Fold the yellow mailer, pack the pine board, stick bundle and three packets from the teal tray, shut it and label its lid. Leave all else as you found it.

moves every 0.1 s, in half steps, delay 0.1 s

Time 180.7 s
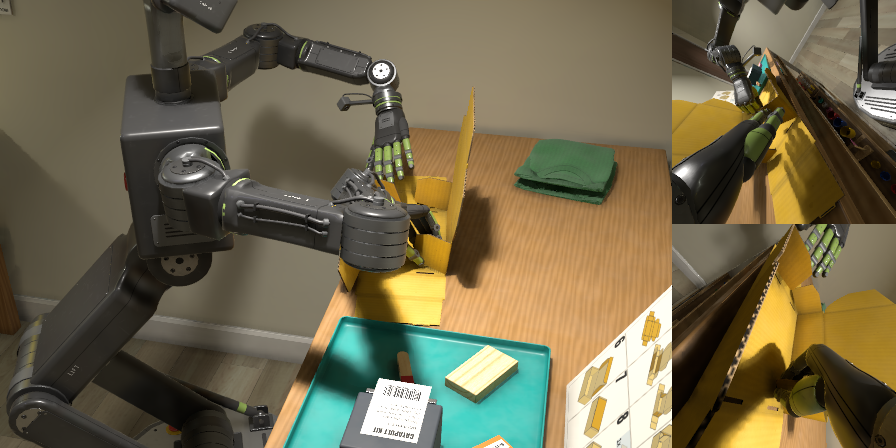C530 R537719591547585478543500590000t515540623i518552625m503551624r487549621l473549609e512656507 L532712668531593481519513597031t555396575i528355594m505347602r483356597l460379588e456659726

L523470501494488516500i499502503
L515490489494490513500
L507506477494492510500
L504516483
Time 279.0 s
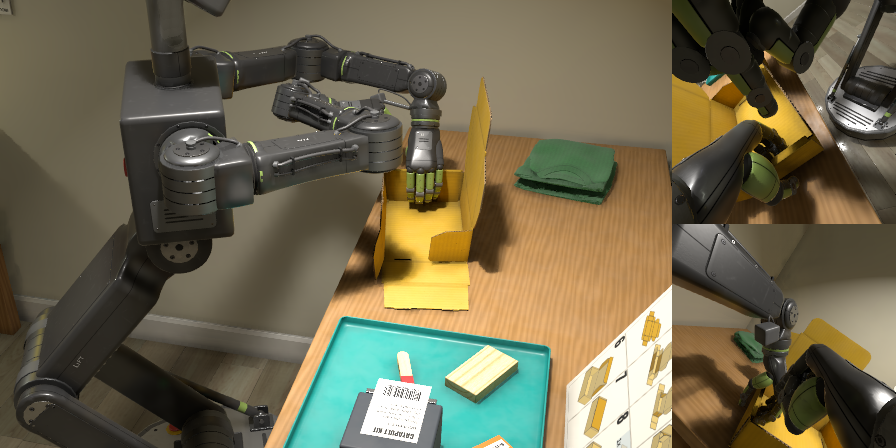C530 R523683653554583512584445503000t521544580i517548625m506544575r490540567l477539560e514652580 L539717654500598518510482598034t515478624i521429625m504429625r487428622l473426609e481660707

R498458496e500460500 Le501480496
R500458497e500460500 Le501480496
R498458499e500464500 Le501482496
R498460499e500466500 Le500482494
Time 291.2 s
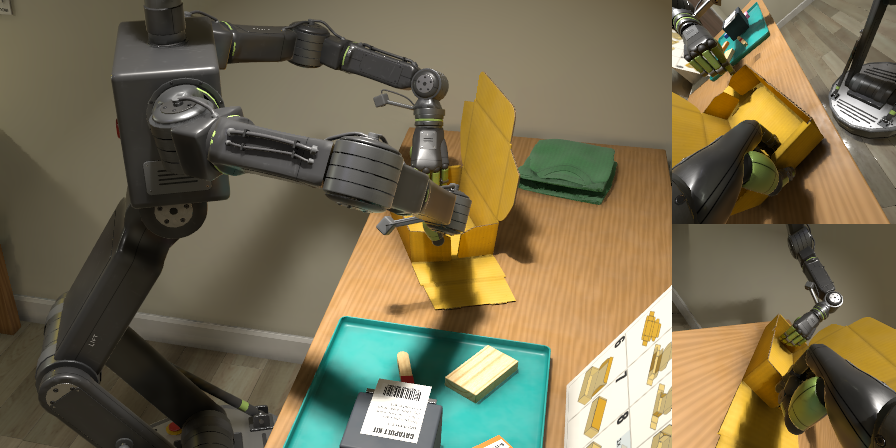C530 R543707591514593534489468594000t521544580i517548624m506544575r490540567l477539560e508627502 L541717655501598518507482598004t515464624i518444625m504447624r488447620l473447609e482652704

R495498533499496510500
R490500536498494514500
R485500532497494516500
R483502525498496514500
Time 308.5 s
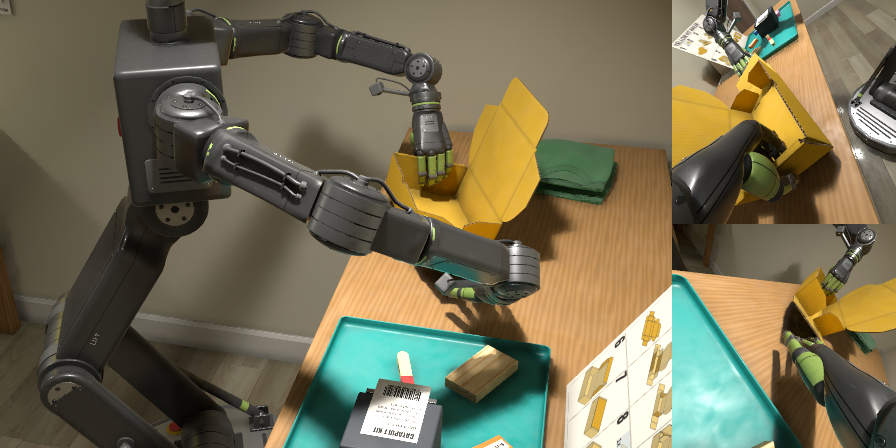C530 R556722540499600505486495599028t556604574i526641600m504653598r483643601l460623585e502638493 L542703653500600506487494599042t516484624i519428625m503427625r488427622l471425610e477647710

Rm500499503 L506470423484498500500t499503500i501491500l501491499
Rm500499504 L512484410486498498500t500515500i501480499m501482500r500481500l500480497
Rm500500502 L513494405489498498500t501522499i501480500m500478501r500474500l500478493e535508459
Rm500500502 L512500410491498498500t501522497i501476496m500475498r500476499l501484494e536506455
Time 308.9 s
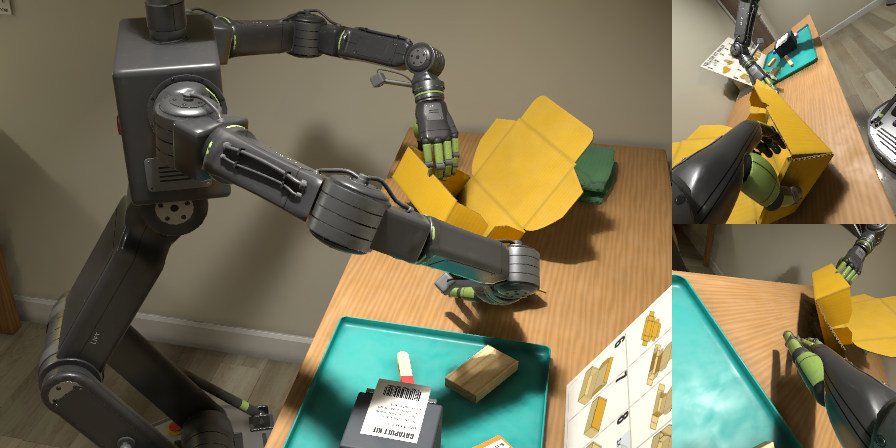C530 R556722540499600505486495599029t556604574i526641600m504654601r483643601l460623585e502639493 L545698632501600494485506599080t515501624i521406626m504408626r488406622l472404607e483648703

L510502421494500498500t500516496m500482497r500483497l501492496e534508455
L508506430496500499500t499509496l500496498e529510457
Ri500503496 L505510439496500499500t500504499l499496497e524512460
L504510446t500501500
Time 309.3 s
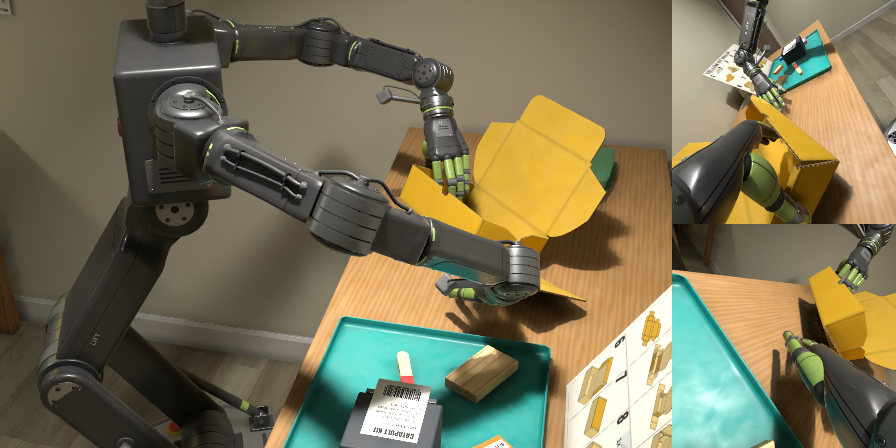C530 R556722540499600505486495599028t556604574i526641600m504654602r483643601l460623585e501639493 L547699615501600490485510598096t515518620i521395624m504390623r488390619l473395602e490650694

L502512452497500497500i500495497l499496498
L501514459496500499500t499498500i500494496l499494496
Ri501503496 L501510474i500493495l499496498
L501502490i501492495
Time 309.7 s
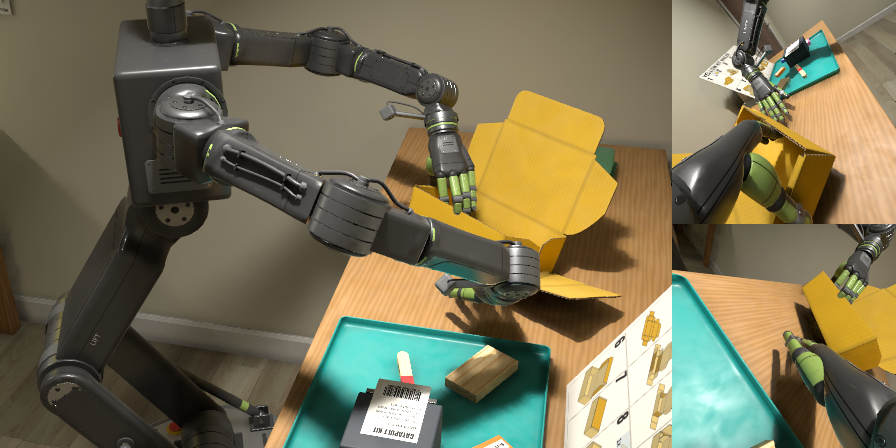C530 R556722540499600505486495599028t556604574i526641600m504653602r483643601l460623585e502639493 L548702606501599489485512598096t516517620i521391623m504390623r488390619l471391599e492652688

Li500497498
Li500500501l500499499
L496498502t500500501i500503502
hold
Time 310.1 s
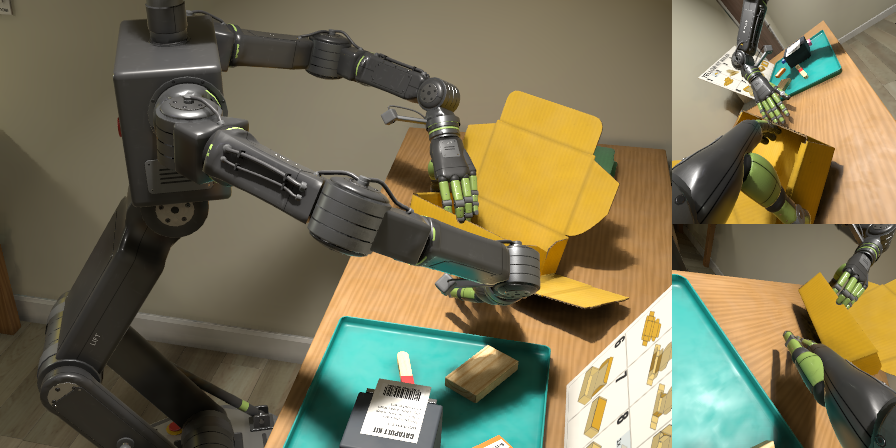C530 R556722540499600505486495599029t556604574i527641600m504653602r483643601l460623585e502639493 L548702606501599488485512598096t515517620i521388621m504390623r488390619l472393600e493653688

Lt500497502i500504502m500503502r500503502l500501501
L499498504502494501500t500496501i500503501m500501500r500506502l500504503
L502500507503488503500t500490502i500506502m500502500
L501502508503486505500t500481503i500510503m500504500
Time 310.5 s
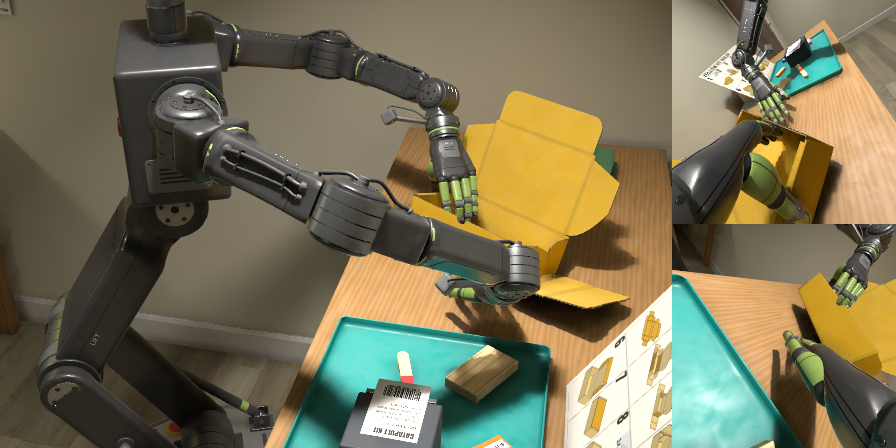C530 R556722540499600505486495599029t556604574i527641600m504653602r483643601l460623585e502639493 L548703606501599489482511598096t515514622i521393623m504391624r488394621l472396602e492652688

L501502511503484505500t500478504i500512504m500507502r500503500l500502501
L501502514505478507500t500507499i500499500m500502502r500506500l500501500
L500504516505476510500t500516497i500507500m500511501r500511500l500506503
L501508517505474510500i500508499m500512500r499512500l500504502e500482506
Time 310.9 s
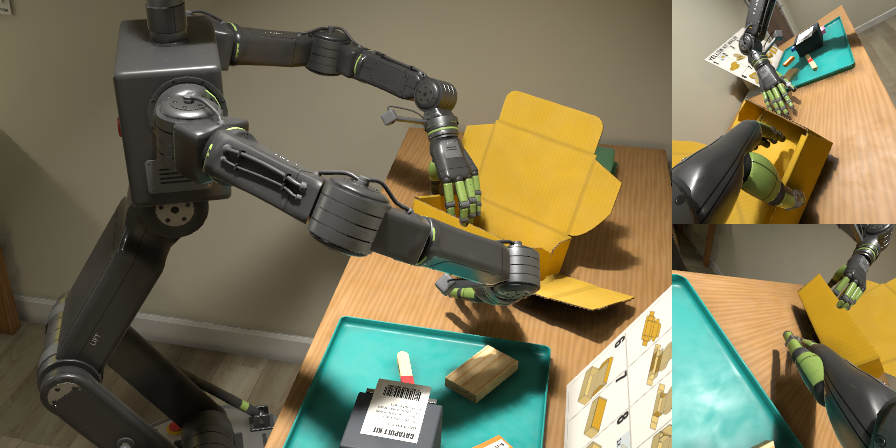C530 R556722540499600505486495599029t556604574i527641600m504653602r483643601l460623585e502639493 L549704609496600493465505594094t515508624i521401626m504398626r488401621l472400604e492650690

L500510518508472509500i500511500r499510500
L500508518508472509500t500502499i500509500m500512500r500513500
L496510517508476509500i500511500m500512500r500511500
L488510516509480511500i500510500m500512500r500513500l500506503
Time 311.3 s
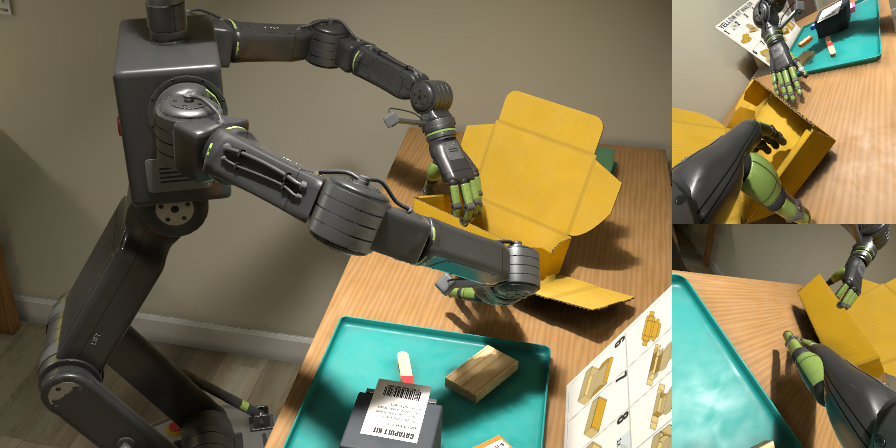C530 R556722540499600505486495599029t556604574i527641600m504653602r483643601l460623585e502639493 L549707613490599497447497585085t515515622i521416626m504415625r488417621l472403606e492646691

L483510514511484509500i500510500m500512500r500512500l500518503
L482508511510488506500i500512500m500512500r500512500l500520503
L485504508507490504500i500513500m500512500r500511500
L489502506503496503500t500495502i500503499m500500499r500503500l500510500
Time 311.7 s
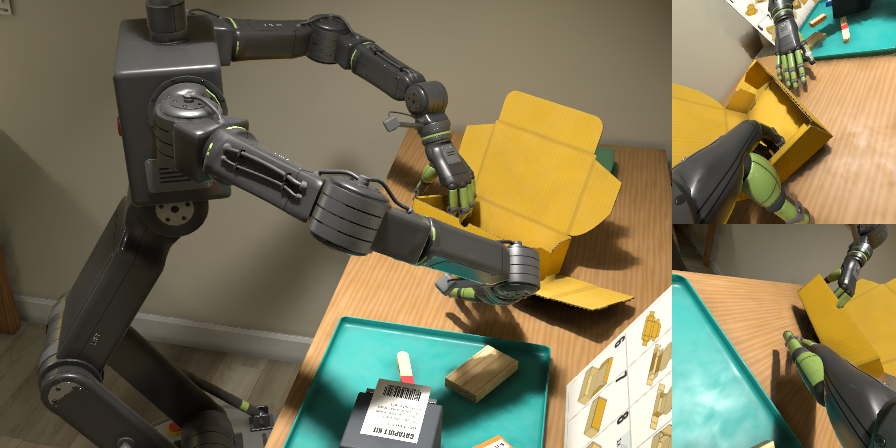C530 R556722540499600505486495599029t556604574i527641600m504653602r483643601l460623585e502639493 L546709615484599503438488578070t515515622i521430626m504430625r487432621l472423609e492644692

L495500503t500482505i500505498m500501499r500502500l500509500
Lt500490503i500503500m500505500r500502500l500505500
L497498500500500500500t500499501m500504501r500504500l500505500
Lt500499499i500498501m500504501r500504500l500505500
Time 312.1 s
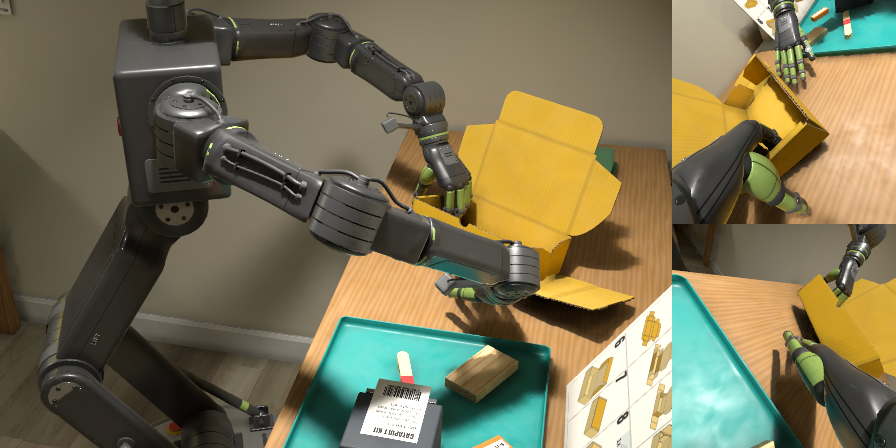C530 R556722540499600505486495599029t556604574i527641600m504653602r483643601l460623585e502639493 L545709616483599503438487578056t515504625i521434626m504433625r487435621l472431609e492644692

Lm500505500r500505500l501506500
Lt500497500m500506500r500504500l501506500
Lt500497500m500506500r500505500l500506500
Lt500496500m500506500r500505500l500505500
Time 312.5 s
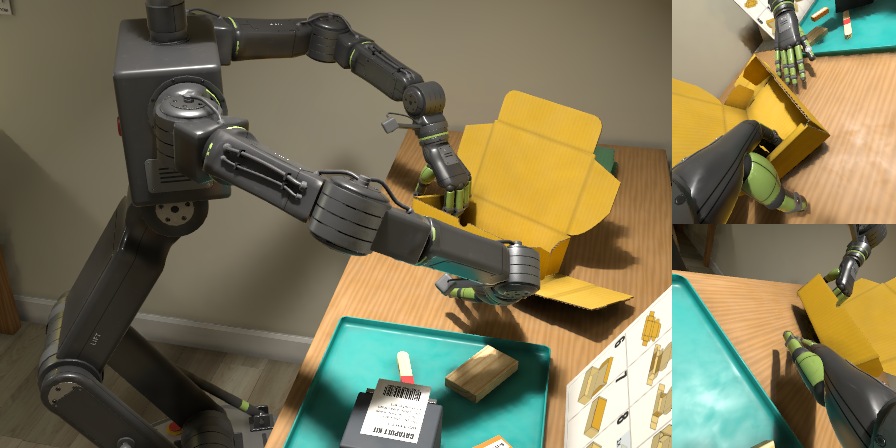C530 R556722540499600505486495599029t556604574i527641600m504653602r483643601l460623585e502639493 L545709616483599503438487578053t515503625i521432626m504438626r487440621l473437609e492644692

Lm500506500r500505500l500506500
Lt500497500m500506500r500505500l500506500
Lt500496500m500506500r500505500l500506500
Lt499496500m500506499r500504500
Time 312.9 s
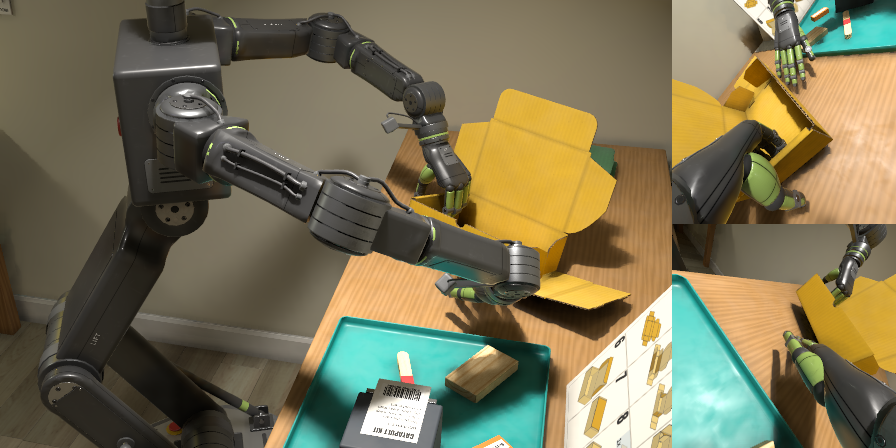C530 R556722540499600505486495599029t556604574i527641600m504653602r483643601l460623585e502639493 L545709616483599503438487578044t516497625i521432626m504445626r487446622l472446610e492644692

Lt499495500
Lt500493500
Lt500491500
Lt500488500
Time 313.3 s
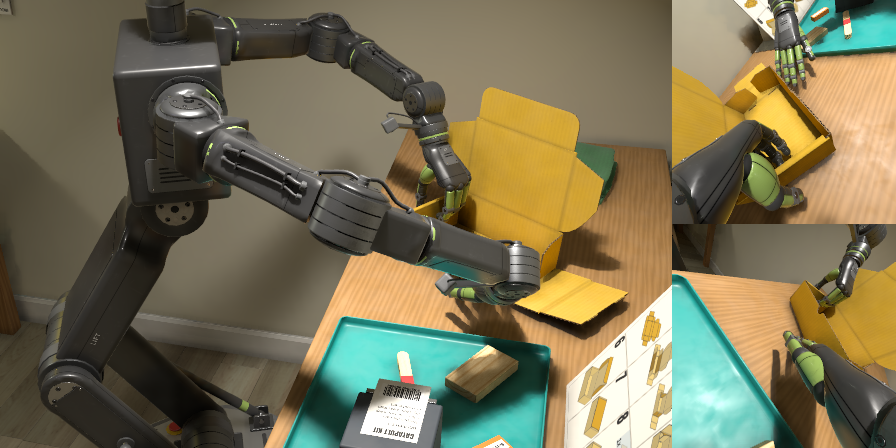C530 R556722540499600505486495599029t556604574i527641600m504653602r483643601l460623585e502639493 L545709616483599503438487578036t515491625i521432626m504449625r487449622l472447609e492644692

Lt500487500
Lt500487500
Lt500489500
Lt500490500
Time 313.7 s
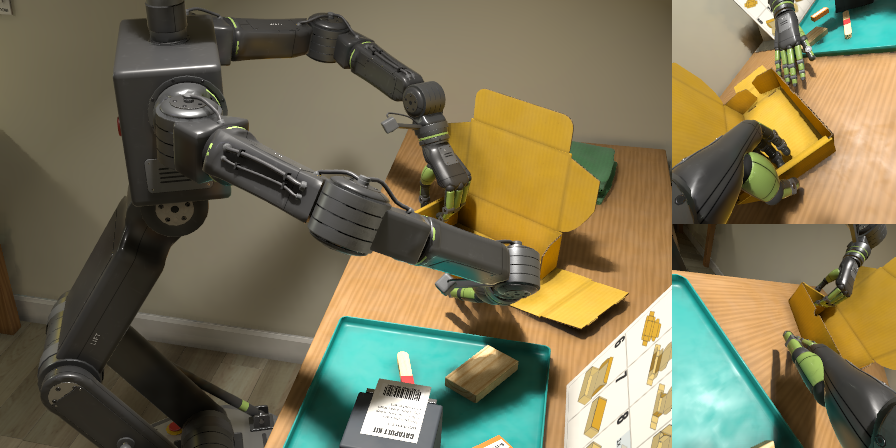C530 R556722540499600505486495599029t556604574i527641600m504653602r483643601l460623585e502639493 L545709616483599503438487578021t515476625i521432626m504449625r487449622l472448609e492644692

Lt500491500
Lt500490498i500505499m500502499r500498500l500497500
Lt502480493i500512497m500506497
Lt503470487i500517495m501510495
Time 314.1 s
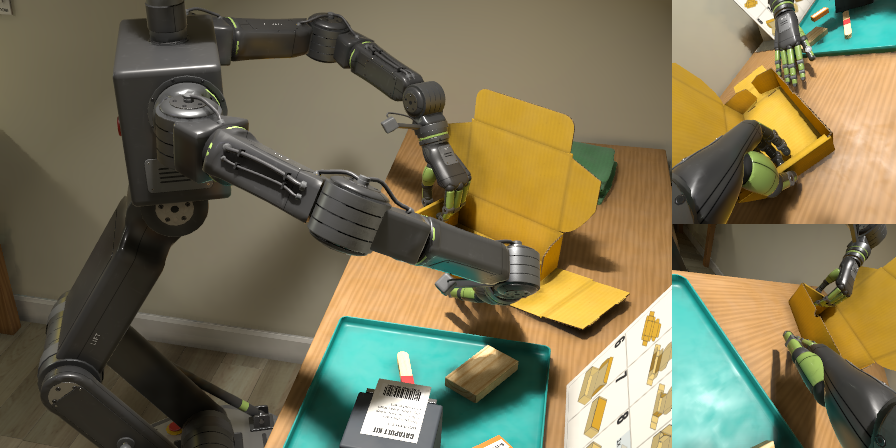C530 R556722540499600505486495599029t556604574i527641600m504653602r483643601l460623585e502639493 L545709616483599503439487578010t515468625i521437625m504448626r487448621l472445609e492644692

Lt503471487i499514495m501512493
Lt502473488i499510497m501517492r500502500l500502500
Li499508497
Li500508497m501517492
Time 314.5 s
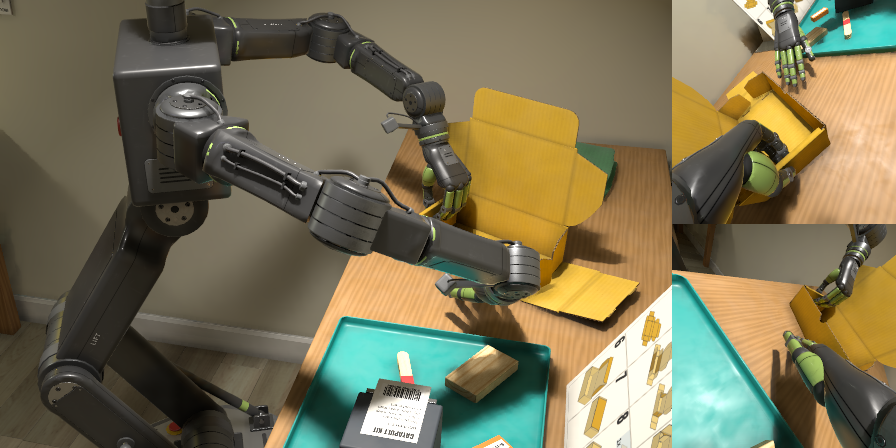C530 R556722540499600505486495599029t556604574i527641600m504653602r483643601l460623585e502639493 L545709616484599503439488578004t517465624i520444623m505448626r487448622l472446610e492644692

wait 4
L496498502
hold
L497498503
Lt500473488i500507497m501517490
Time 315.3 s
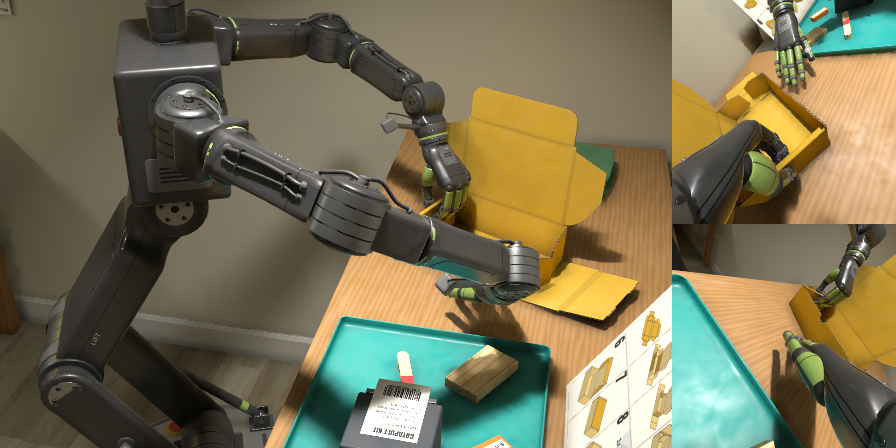C530 R556722540499600505486495599029t556604574i527641600m504653602r483643601l460623585e502639493 L545709616484599503439488578004t517465624i520445623m505448626r487449622l472447609e492644692

hold
R498496499 L496498507
R499494492 L494498519500504500500
R500492484497500500500 L492498528500508500500
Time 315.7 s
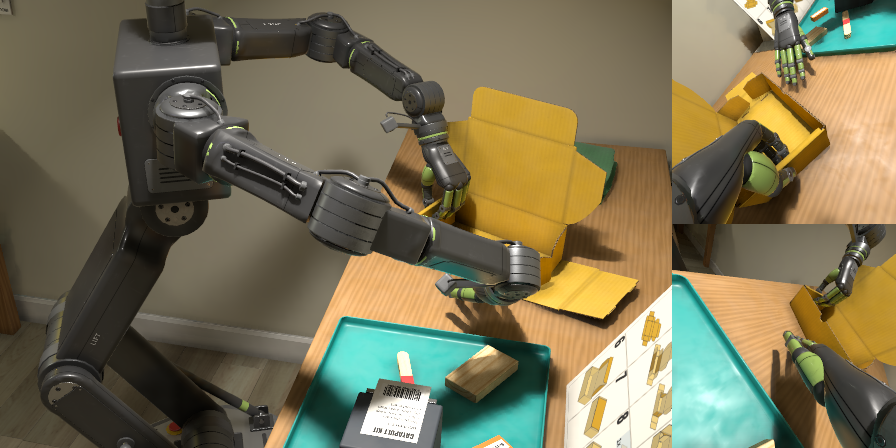C530 R556722538499600505486495599029t556604574i527641600m504653602r483643601l460623585e501639493 L545709618484599503440488579004t516465624i521444623m503449626r487449622l472447609e491644693

R500490479 L492498530501508498500
R501490474 L493500533501508498500
R502488473497500497500 L491498538500510497500
R502488473496500499500 L490498542500512497500t499474488
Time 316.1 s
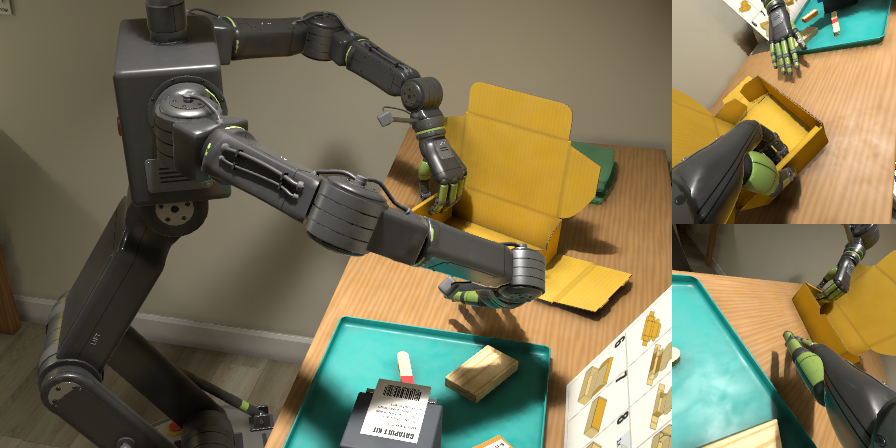C530 R557720532500600503486497599029t556604574i527641600m504653602r483643601l460623585e500638491 L544709626486599505446489583004t516465624i521444623m503449626r487449622l472447609e488645698

R501486472496500499500 L489500546501514498500
R501488472 L491500547501516498500e485498521
R501490477497500500500 L494498550500516497500
R500490482497500500500 L495498551500516497500
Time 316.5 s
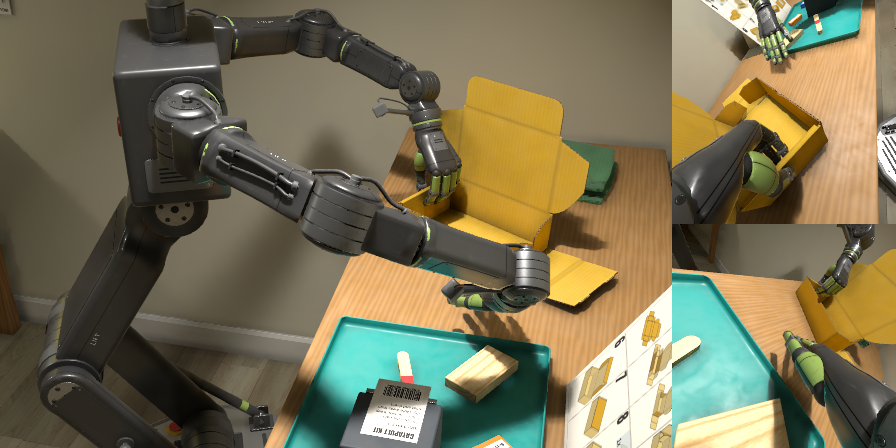C530 R557718526500600501486499599029t556604574i527641600m504653602r483643601l460623585e499637490 L543709636489599506456490589004t516465623i521444623m503449626r487449622l472447609e484645704

R500490484 L497498550500520497500t498475489m503517490
R498494490 L496500547501522496500
R497496497 L495500546501522496500
L495500543501520496500
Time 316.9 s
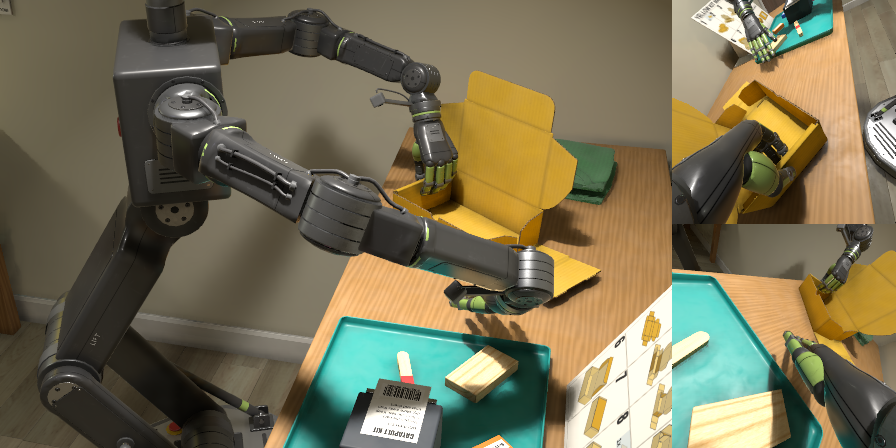C530 R558717524500600500486500599029t556604574i527641600m504653602r483643601l460623585e499637490 L542709647493599508471491595004t517464623i521443623m503449626r487449622l472447609e480647708

L496500539501520496500
L497500534500518497500
L498500527500516497500t496475489i500509496m502518489
L497500521500514497500
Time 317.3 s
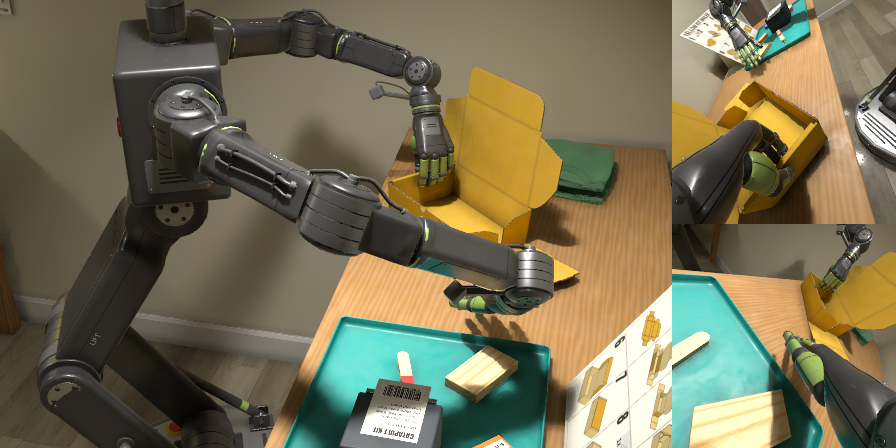C530 R558717524500600500486500599029t556604574i527641600m504653602r483643601l460623585e499637490 L542709652497600508483492598004t517464623i521443623m504449626r487449622l472447609e478648709

L499502520501512498500
L497502519501512498500e501494498
L497500516501510498500
L497500513501506498500
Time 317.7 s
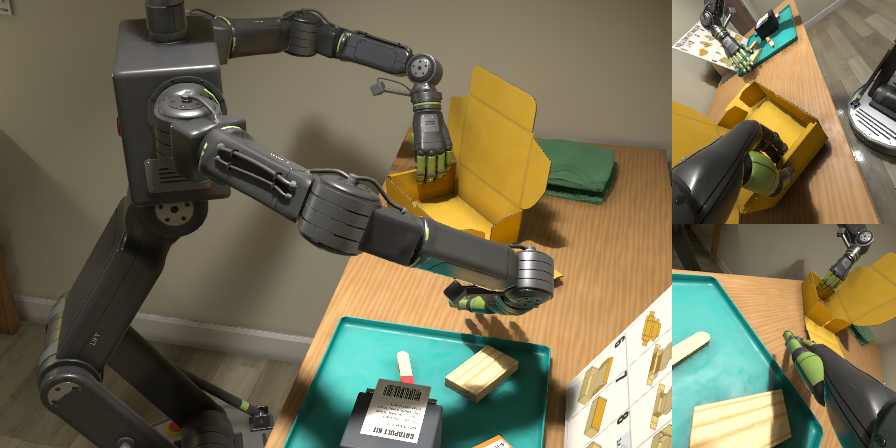C530 R558717524500600500486500599029t556604574i527641600m504653602r483643601l460623585e499637490 L542709656499600509491491599004t517465623i521443623m504449626r487449622l472447609e478647709

hold
hold
Lt495476490i499509497
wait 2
L497500503500504500500
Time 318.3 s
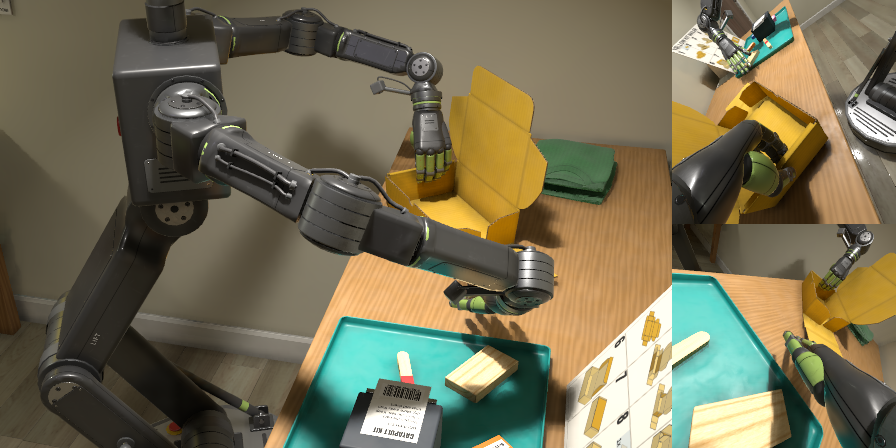C530 R558717524500600500486500599029t556604574i527641600m504653602r483643601l460623585e499637490 L542709657499600509492491599004t516465624i520444623m504449626r487449622l472447609e478647710

L497500503500508500500
L497500500501510498500
L497500500501510498500
L497500500500514500500
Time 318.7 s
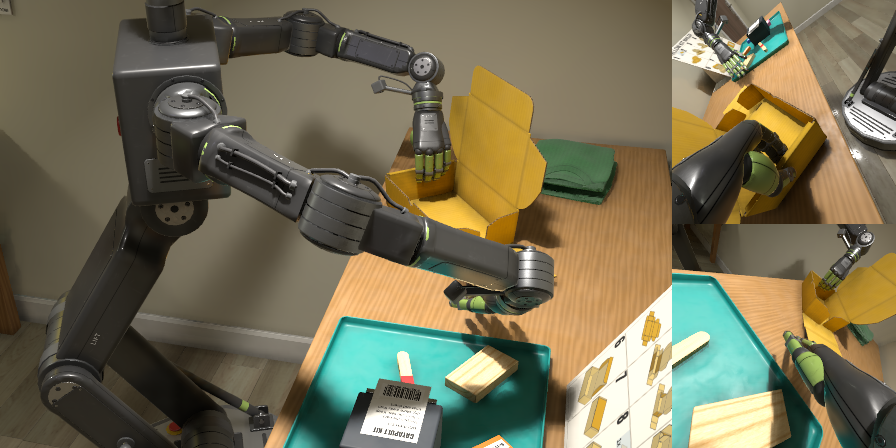C530 R558717524500600500486500599029t556604574i527641600m504653602r483643601l460623585e499637490 L542709657500600509499491600004t516465624i520443623m504450626r487449622l472447609e479647709

L497500497500516500500
L497500497500518500500
L497500497500518500500t493475489
L497500497500514500500
